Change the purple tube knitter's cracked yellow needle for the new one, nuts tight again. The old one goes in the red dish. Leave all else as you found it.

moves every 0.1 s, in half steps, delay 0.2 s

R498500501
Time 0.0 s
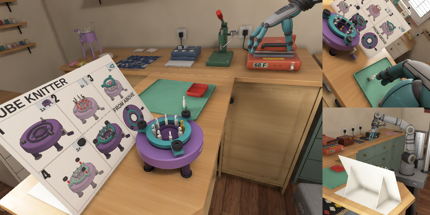C531 R575539384501600500402501520081t513490603i518589604m503589605e610517308

hold
R498502501e503492497
Re505482493
Re508470491
Re510460490
Re510454490
Re510450490
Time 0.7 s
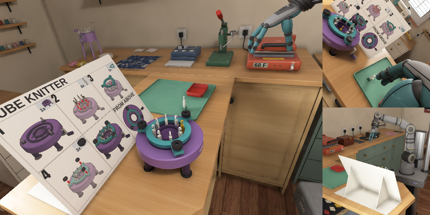C531 R575539384501600500402501520081t513490603i518589604m503589605e611515308

Re508450491
Re506452492
R497498500e505456493
Re505462496
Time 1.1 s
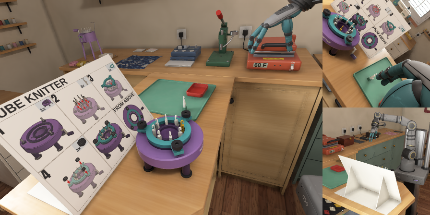C531 R575539384501600500402501520081t513490603i518589604m503589605e612507306

hold
Re502482499
hold
hold
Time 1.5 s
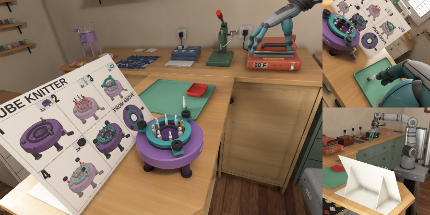C531 R575539384501600500402501520081t513490603i518589604m503589605e613501305

hold
hold
R469504484500506500500t500503501i500497501m500497500
R439510467500512500500t500508501i500491501m500491500
R415514453500516500500t500512501i500489501m500488500
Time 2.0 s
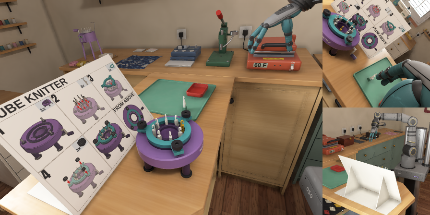C531 R575539384501600500402501520081t513490603i518589604m503589605e613499305

R406514448500516500500t500512500i500488500m500488500
R403516448500516500500t500511500i500490500m500488500
R400516447500518500500i500495500m500493500
R400518447500518500500t500514500i500492500m500495500
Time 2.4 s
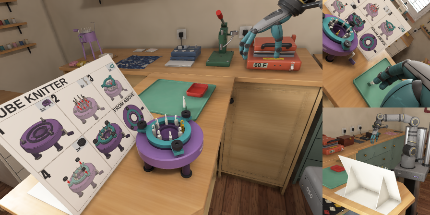C531 R564541378501600500404501527064t513501605i518577606m503578605e616500301

R400518447500518500500t500502500i500499500
R400516447501516502500t500503500i500499500
R400516447501516502500t501519496i500487498m500491498
R400514447501516502500t500500499i500498500m500498500
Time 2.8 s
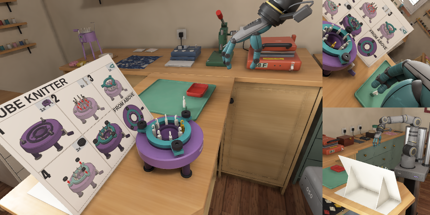C531 R548544370501600499407502537045t513512605i518569606m503570605e616500298

R406514448498516501500t500496500
R430510462498512501500
hold
hold
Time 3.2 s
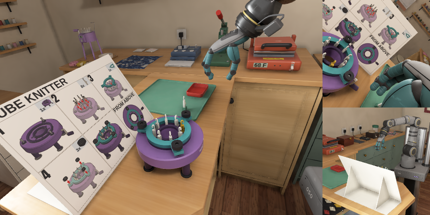C531 R532547362501600500411501545037t513516604i518565605m503567605e613500299

hold
hold
hold
hold
hold
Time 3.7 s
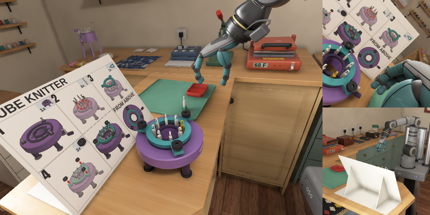C531 R527547359501600499412501548044t513511604i518568606m503568605e612499299

R500500503
R498500504
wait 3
R491508505500516500500
R484516508500532500500
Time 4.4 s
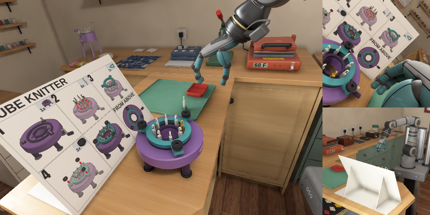C531 R527547359501600499412501548044t513511604i518568606m503568605e612499300

R478524511500544500500
R473526512500548500500
R472526510500548500500
R472524510502550499500
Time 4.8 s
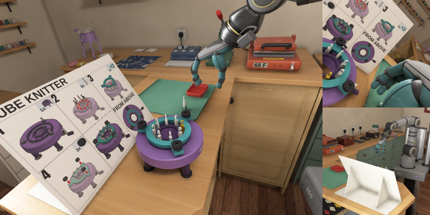C531 R525550360501600499421501562044t513511604i518568606m503568605e610499300

R474524509503550500500
R474524509501550502500
R474524509501550502500
R475522510501546502500
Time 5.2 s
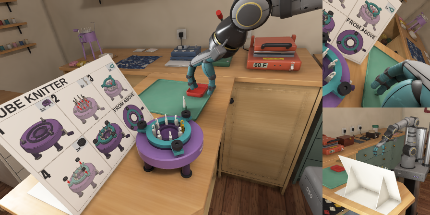C531 R520554362501600499441501581044t513511604i518568606m503568605e605499302

R481514508501534502500
hold
R496502501500508500500
hold
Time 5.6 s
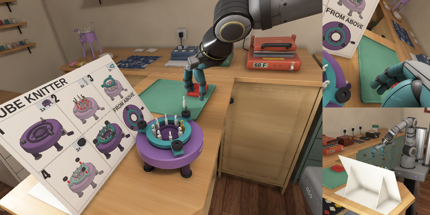C531 R517557363500600499462501592044t513511604i518568606m503568605e600500307

hold
hold
R495504504500514500500
R494508505500530500500
R491510505500542500500
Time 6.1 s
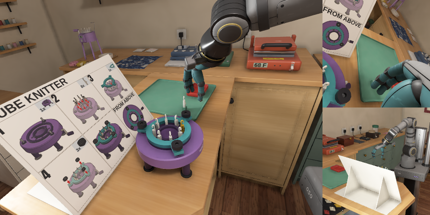C531 R516557363500600499464501593044t513511604i518568606m503568605e599500308

R490512503500546500500
R490512503500546500500
R490514503500546500500
R488514505500546500500
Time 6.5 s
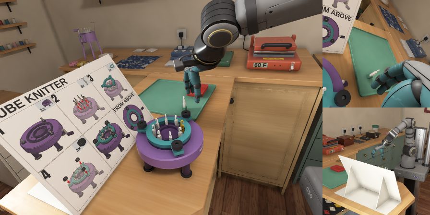C531 R515559364500600499482501598044t513511604i518568606m503568605e595501311

R488514505500548500500
R488514505502548499500
R490514503502548499500
R490514503502546499500
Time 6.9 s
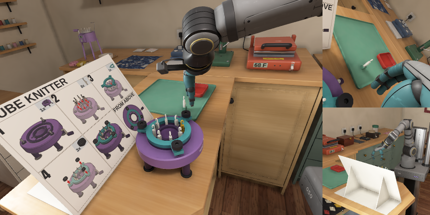C531 R514561365500600499508501600044t513511604i518568606m503568605e588503315

R490512503500544500500
R493508504500532500500
hold
hold
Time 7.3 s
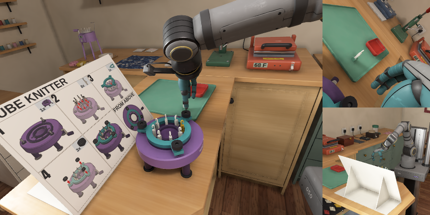C531 R512563365500600499534501594044t513511604i518568606m503568605e580507319

hold
R500500500
hold
R496510501500506500500t500502500i500499500
R488524502500516500500t501512499i500492499m500496499e477518516
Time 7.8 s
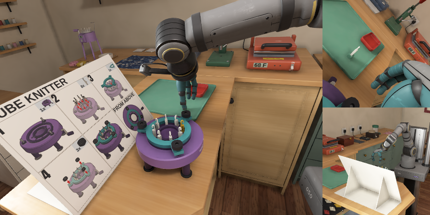C531 R512564365500600499542501591044t513511604i518568606m503568605e578508320

R487538503500520500500t500502500i500497500m500498500
R490542503t500510499i500493499m500495500
R494540502500508500500t499497500i500502500m500499500
R498538501
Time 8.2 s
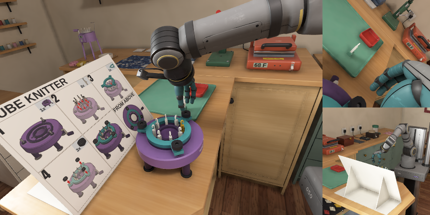C531 R510568366500600499549501587035t513517604i518563605m503565605e575510321

R500530500m500501500
R500520500
hold
hold
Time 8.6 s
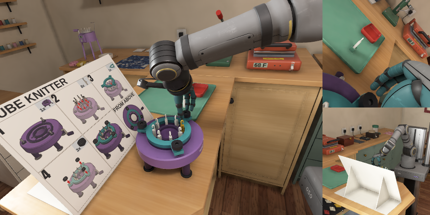C531 R510574366500600500550501586037t512515604i518564605m503564605e573512323

R501500502
hold
Rt500503500i500498500m500498500
Rt500505500i500495500m500495500
hold
Rt500504500i500496500m500495500
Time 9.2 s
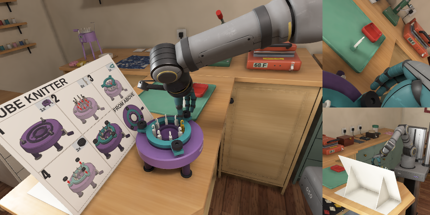C531 R510574366500600500550501586037t512515604i518564605m503564605e573512323

Rt500504500i500496500m500495500
Ri500496500m500495500
Rt500503500i500496500m500495500
Rt501500500i500499500m500500499
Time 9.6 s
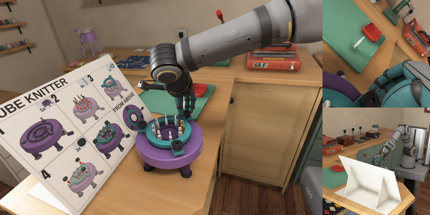C531 R510574366500600500550501586026t512520604i518559605m504558605e573512323

Rt502518495i499489497m500495498
Rt504534484i499478491m500489495
Rt506543474i499471485m501484493
Ri499471485
Rt505537480i499473488m501486494
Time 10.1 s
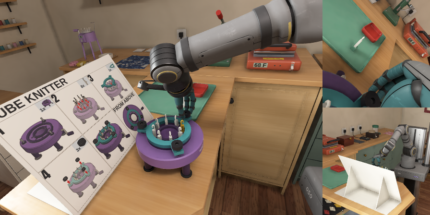C531 R510574366500600500550501586019t513524604i518556605m503555605e573512323

Rt504530486i498479492m500488496
hold
Rt504531485
Rt504535482i498475489m502487494
R501500502500494500500t506540476i498471486m502484493
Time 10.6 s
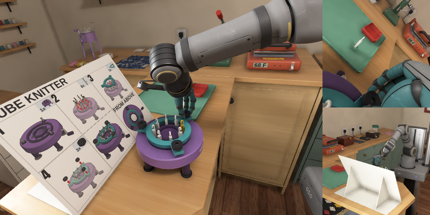C531 R510574366500600500550501586018t513524604i518555605m502555605e573512323

R501500502500482500500t506542474i498471485m502483492
R501500502500470500500
R501498502500462500500
R500498500500460500500
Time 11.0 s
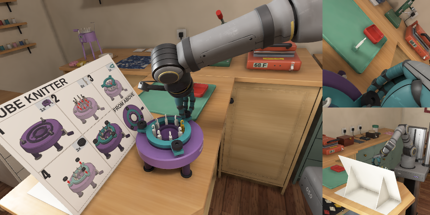C531 R510574366500600500546500589018t513524604i519554605m504555605e574512322

R502498499500460500500
R501498502500460500500
R501498502500460500500
R501498502500466500500
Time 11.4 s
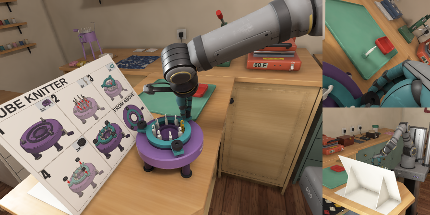C531 R510574366500600500525500597018t515524604i518554605m505555605e578508321

hold
hold
hold
hold
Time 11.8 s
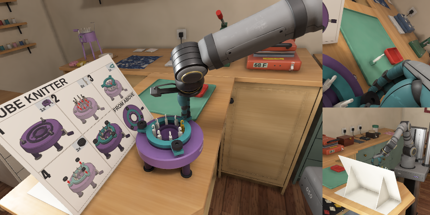C531 R510574366500600500509500600018t516524604i517554605m505554605e583506319

R500500500498466501500t501540477i499474487m499486493
R500500500498434501500t500535482i499477490m499487495
R503498500500410500500t501539478i499475488m500486494
R503498500500400500500t503542474i498473486m501484493
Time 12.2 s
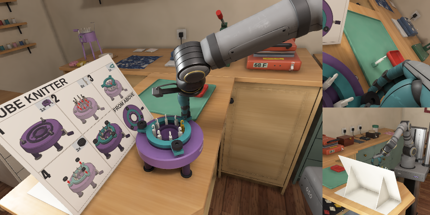C531 R510574365500600499500501600017t515524604i518554605m503554605e584506319

R501500502500398500500t503542474m502483492
R503500500500396500500
R503500503500398500500
R503500503501400502500
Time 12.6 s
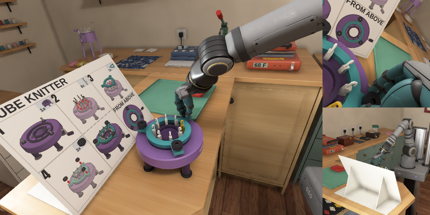C531 R509574365501600498447502585017t514525604i518554605m504555605e592502315

R503500503501400502500
R502500506500398503500e516510554
R501500504500396503500
R499498506498398504500
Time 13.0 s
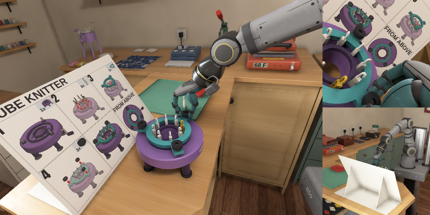C531 R510574364502600500410502544017t513525604i518553605m506555605e597501316

R499498506498424504500
hold
hold
R498498504500494500500
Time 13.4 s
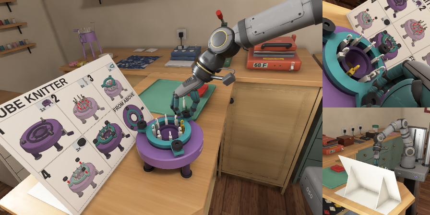C531 R510574364501600500400501494017t514525604i518553605m506555605e598504327

hold
hold
Rt501526489i499484494m499490496
Rt500503500i500498500m500499500
